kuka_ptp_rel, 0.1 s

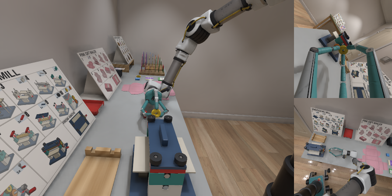R joints 30 64 -97 63 20 84 82, 409 -329 98, 33 94 0, 82 -28 50, 27, tips 0 -19 198, 18 11 199, -17 10 198. Torso joints 465. Base. Camera 633 127 364, -34 -86 -38, -93 35 5

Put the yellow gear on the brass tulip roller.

GRIP(12.2)
